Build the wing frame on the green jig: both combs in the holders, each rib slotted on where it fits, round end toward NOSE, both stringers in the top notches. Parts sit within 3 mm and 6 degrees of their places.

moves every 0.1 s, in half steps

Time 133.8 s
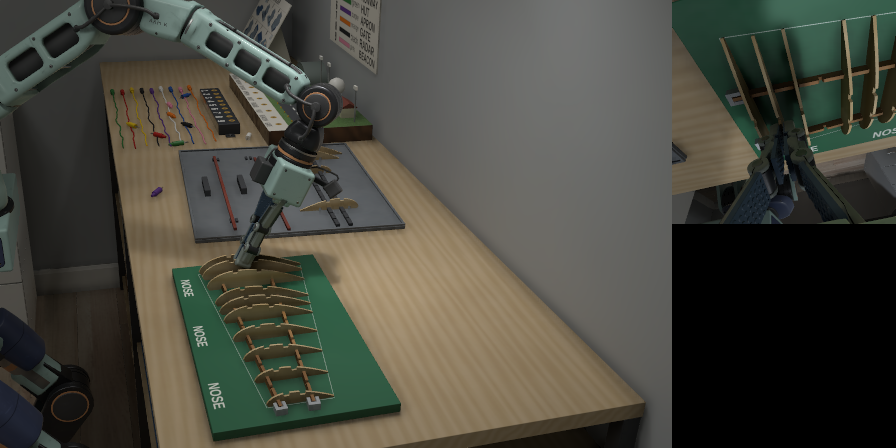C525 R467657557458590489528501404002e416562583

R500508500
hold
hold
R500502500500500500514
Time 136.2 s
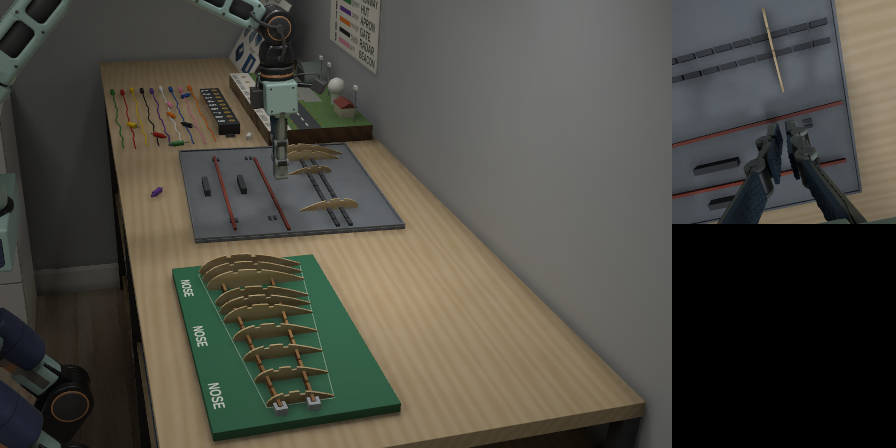C525 R477646636507600500525499403008e395545609

R514500610507500475500
R513500611509502476500
R514500608508502477500
R514500608506502477500
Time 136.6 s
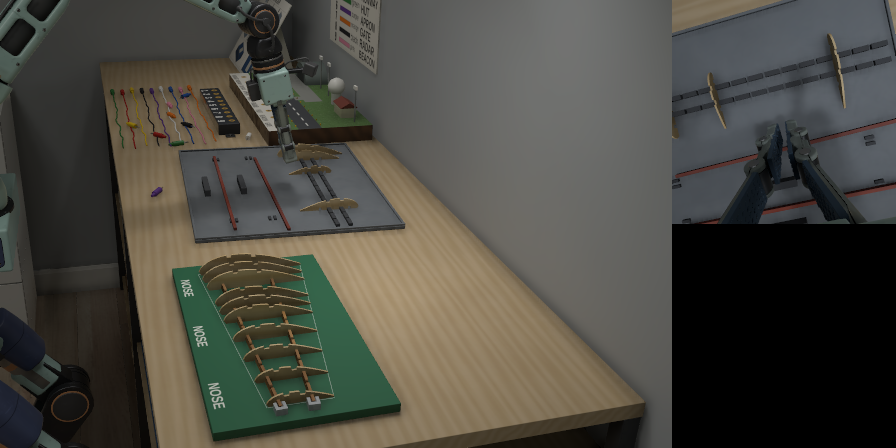C525 R480646660524597506524500403008e391547618

R515500610506500478500e480522559
R514500610507500479500
R514500610507502481500
R513500607506502483500
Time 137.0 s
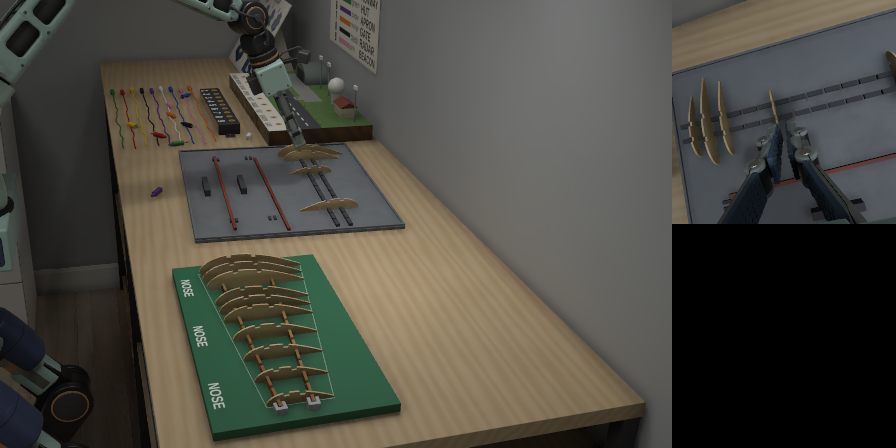C525 R484646684538592509523500403008e388553631

R512506602506500483500
R514512594505500485500
R511522573502500490500
R508530550503500495500
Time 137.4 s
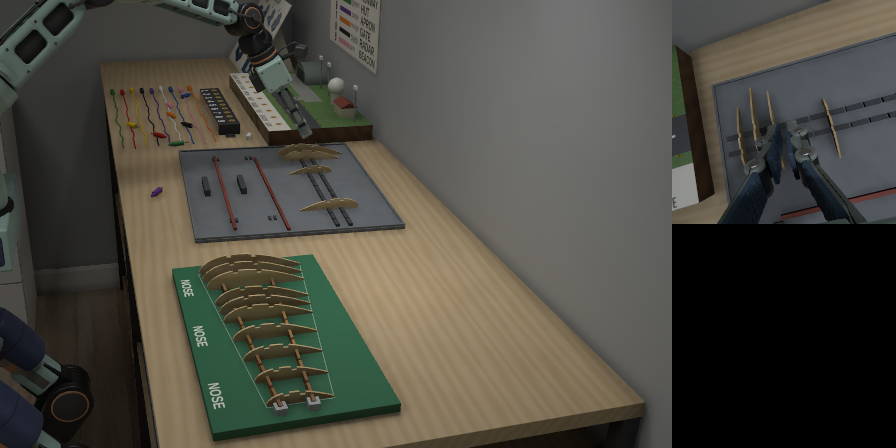C525 R486649704547588511522500403008e388564643

R503530528
R500524509
R499514502501500498500
hold
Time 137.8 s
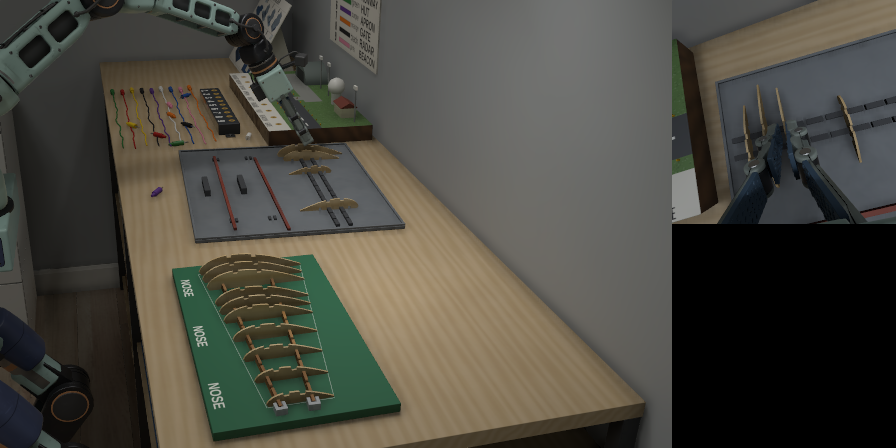C525 R486654708548587512522501403008e388568645

hold
hold
hold
R500508500500498500500
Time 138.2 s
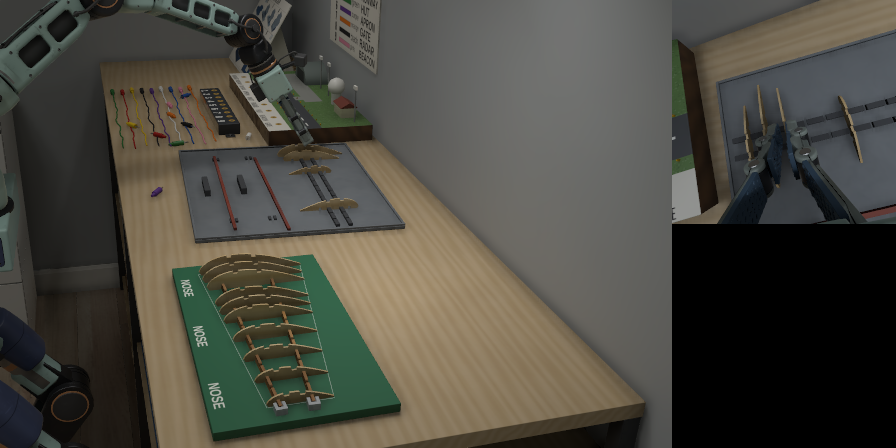C525 R486654708549587512523501403008e388568645

R500518500
R501528498
R500528500
R500524500
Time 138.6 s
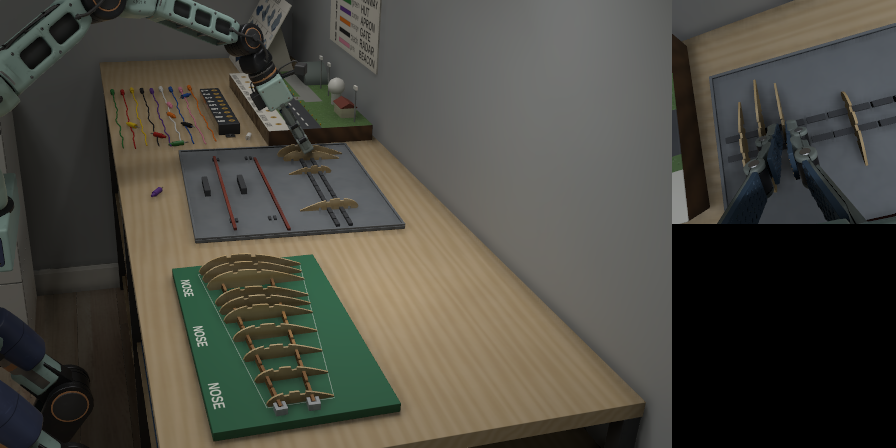C525 R486659708549587512523501403008e389570646

R500518500
R500510500
hold
hold
R500500500500500500492
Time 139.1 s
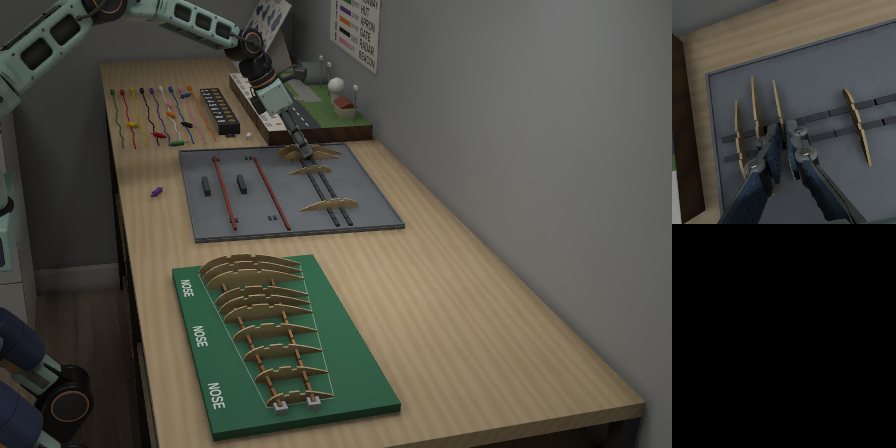C525 R486661708549587512523501403008e389571647

hold
hold
hold
hold
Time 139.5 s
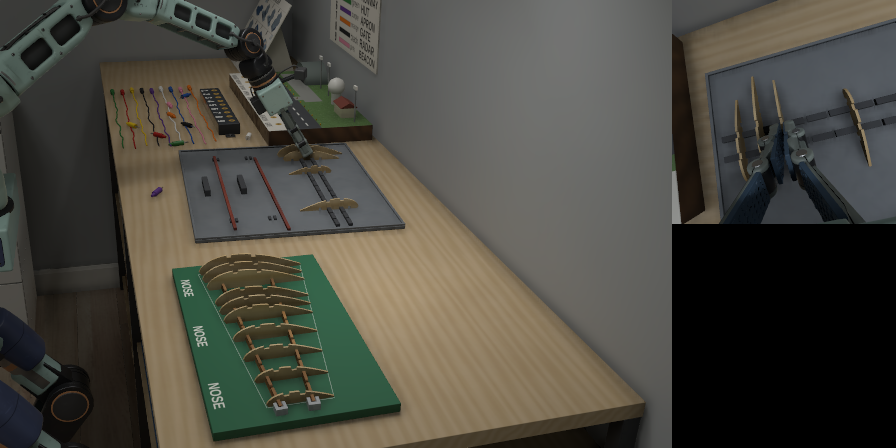C525 R486661708549587512523501403002e389571647

hold
R500496500
R500486500
R501472498
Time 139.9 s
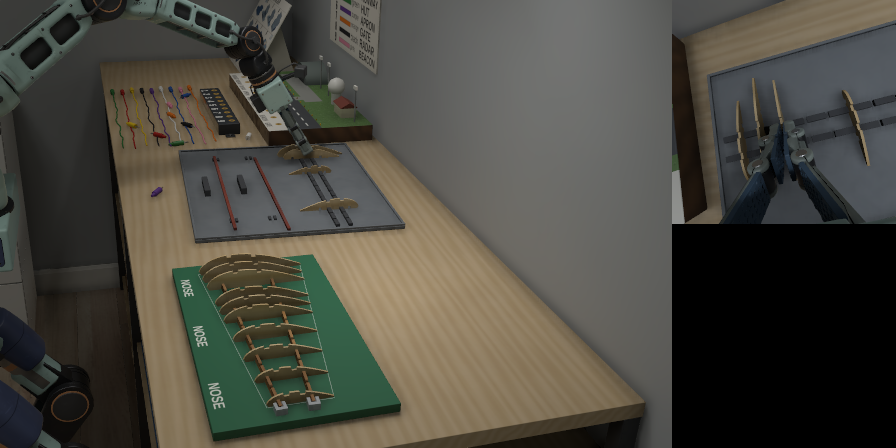C525 R486659708549586512523501403002e389570646

R500454491
R499444478
R497450448
R496464421
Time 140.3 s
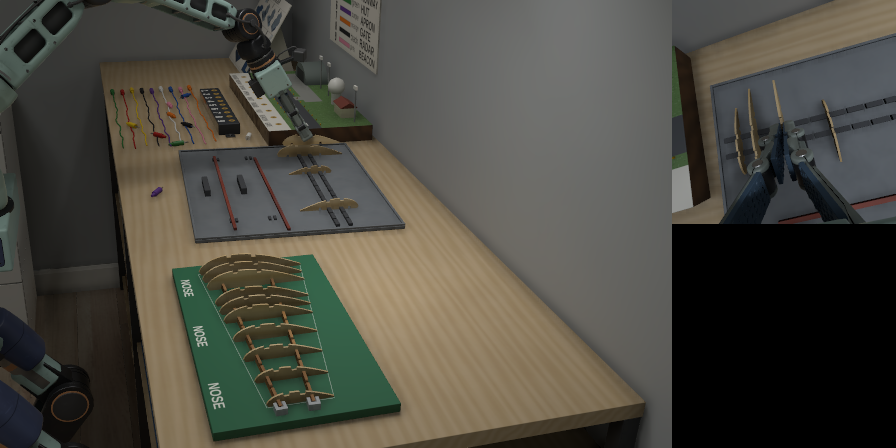C525 R486649700549586512523501403002e387562642

R496476403
R495486396
R494492389497498501500
R493492391
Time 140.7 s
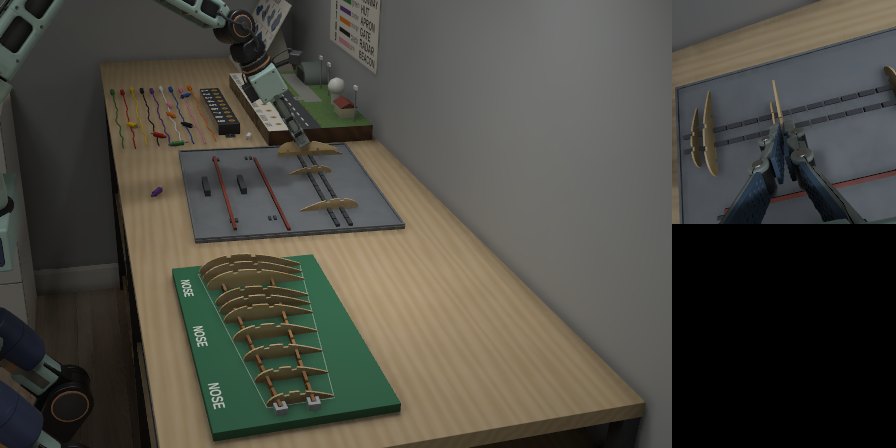C525 R485646677549586513524501403002e383548629

R494492394
R496492395
R495494390
R495494390
